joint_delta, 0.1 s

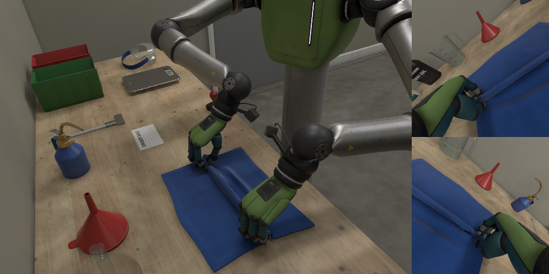R joints 79 11 -99 94 43 -91 108, 544 27 916, 1 0 -100, 94 -34 1, 4, tips 17 42 122, 22 60 125, 4 60 125, -12 55 122, -27 57 109. L joints 45 44 -45 89 52 -62 11, 631 258 916, 1 0 -100, -94 35 -1, 1, tips 16 -43 122, 20 -60 125, 5 -59 124, -12 -55 122, -27 -57 110. Camera 987 522 1476, -55 -61 -58, -70 71 -9

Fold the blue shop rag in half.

R501501502501503499497496t502524488i498482493m501490496r500500500l499499500 L501501499501501494501499t503474487i499519493m500508497r500500500l500501500
